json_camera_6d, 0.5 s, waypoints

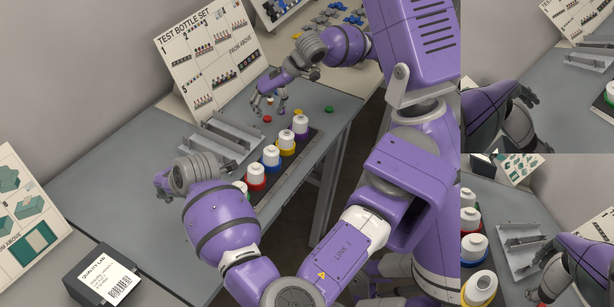R 114 -125 1301, 1 72 70, -100 5 -4, 42, tips 15 18 124, 24 75 125, 6 75 125, -10 41 66. L -113 112 993, 1 72 69, 63 54 -56, 80, tips 15 1 124, 24 -94 126, 6 -94 125, -10 -40 66. Base. Camera 922, -1 -72 -70
{"right": {"position": [0.114, -0.125, 1.301], "rotation": [0.062, 0.695, -0.716, -0.998, 0.051, -0.037], "gripper": 0.042, "thumb": [0.015, 0.018, 0.124], "index": [0.024, 0.075, 0.125], "middle": [0.006, 0.075, 0.125], "ring": [-0.010, 0.041, 0.066]}, "left": {"position": [-0.113, 0.112, 0.993], "rotation": [0.779, -0.439, 0.448, 0.627, 0.537, -0.563], "gripper": 0.080, "thumb": [0.015, 0.001, 0.124], "index": [0.024, -0.094, 0.126], "middle": [0.006, -0.094, 0.125], "ring": [-0.010, -0.040, 0.066]}, "base": [0.000, 0.000, 0.000]}

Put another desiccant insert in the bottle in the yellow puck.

{"right": {"position": [0.116, -0.240, 1.465], "rotation": [0.219, 0.675, -0.705, -0.976, 0.159, -0.151], "gripper": 0.042, "thumb": [0.015, 0.019, 0.124], "index": [0.024, 0.076, 0.125], "middle": [0.006, 0.075, 0.125], "ring": [-0.010, 0.041, 0.066]}, "left": {"position": [-0.113, 0.112, 0.993], "rotation": [0.779, -0.439, 0.449, 0.628, 0.537, -0.564], "gripper": 0.079, "thumb": [0.015, 0.000, 0.124], "index": [0.024, -0.093, 0.126], "middle": [0.006, -0.094, 0.125], "ring": [-0.010, -0.040, 0.066]}, "base": [0.000, 0.000, 0.000]}
